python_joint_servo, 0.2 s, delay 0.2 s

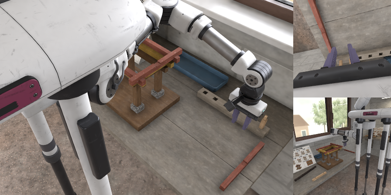R joints -22 96 107 109 89 73 -87, 642 -237 143, 0 0 -100, -1 100 0, 32. Torso joints 685. Base. Camera -30 -476 925, 48 51 -72, 72 -69 -1
arm.servo_j([-0.382, 1.681, 1.859, 1.905, 1.555, 1.267, -1.515])
arm.gripper.move(0.032)
torso.move(0.685)
base.move(0.000, 0.000, 0.000)

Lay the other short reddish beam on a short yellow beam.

arm.servo_j([-0.175, 1.575, 1.917, 1.703, 1.615, 1.224, -1.538])
